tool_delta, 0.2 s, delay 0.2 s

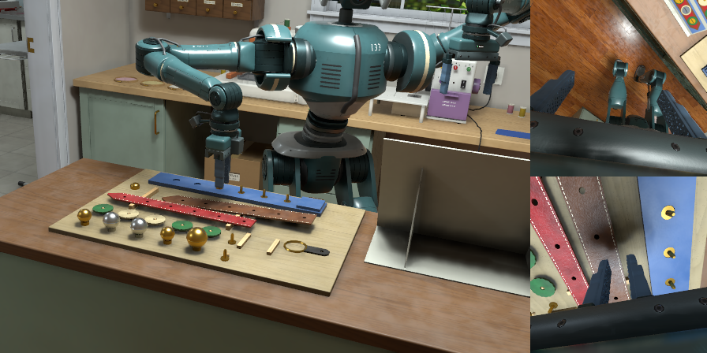R -73 501 1284, 0 100 1, 32 -1 95, 22. L 512 259 1380, 0 100 0, -97 0 -23, 110. Base. Camera 581, 2 35 94, 100 -6 0

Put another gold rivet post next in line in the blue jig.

R453413501501499500500 L500500500 B500500500
